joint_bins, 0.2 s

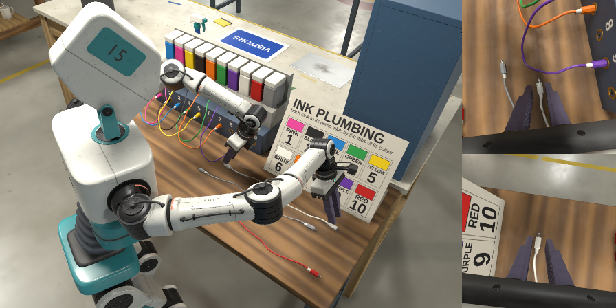R joints 102 32 -111 59 -96 85 -84, 633 -373 57, 14 -35 -93, -93 -36 0, 25. L joints 110 -9 -121 59 -58 96 -10, 474 28 56, -14 35 -93, 93 37 0, 24. Torso joints 330. Base. Camera -88 -870 1071, 39 62 -69, 86 -51 3

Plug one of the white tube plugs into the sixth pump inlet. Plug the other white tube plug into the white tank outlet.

127 127 128 126 128 127 127 49 127 128 128 128 127 127 128 48 128 128 128 128
